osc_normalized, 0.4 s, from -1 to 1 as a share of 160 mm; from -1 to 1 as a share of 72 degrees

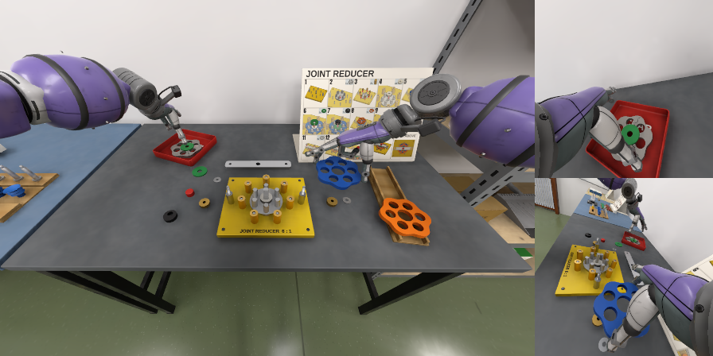R 525 -196 100, -19 11 -98, 51 86 0, 96, tips 12 -9 123, 27 143 98, 5 120 123, -10 35 63. L 737 297 88, 10 -20 -97, -91 -42 -1, 96, tips 14 7 124, 27 -143 98, 4 -135 117, -10 -35 63. Base. Head 0 45. Camera 182 0 418, 71 0 -71, 0 -100 0

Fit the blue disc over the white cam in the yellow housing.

[-0.089, 0.505, 0.004, 0.008, 0.011, 0.203, -1.00, 0.000, 0.000, 0.000, 0.000, 0.000, 0.000, 0.000, 0.000, 0.000, 0.000, 0.000, 0.000, 0.000, 0.000, 0.000, 0.000, 0.000, 0.000, -1.00, 0.000, 0.000, 0.000, 0.000, 0.000, 0.000, 0.000, 0.000, 0.000, 0.000, 0.000, 0.000, 0.000, 0.000, 0.000, 0.000, 0.000]
